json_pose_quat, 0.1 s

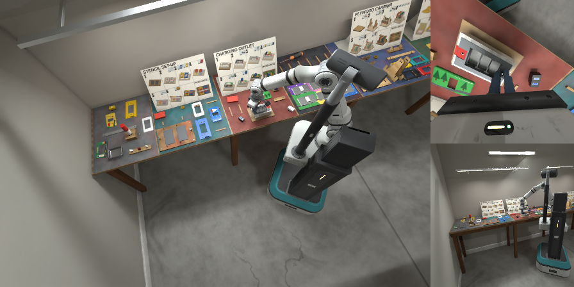R 81 496 49, 0 0 -100, -96 28 0, 7. Base. Camera -715 314 1226, 36 25 -90, 40 -91 -9
{"arm": {"position": [0.081, 0.496, 0.049], "rotation": [0.002, -0.599, 0.801, -0.001], "gripper": 0.007}, "base": [0.000, 0.000, 0.000]}

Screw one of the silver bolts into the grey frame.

{"arm": {"position": [0.080, 0.496, 0.050], "rotation": [0.005, -0.400, 0.917, 0.002], "gripper": 0.000}}
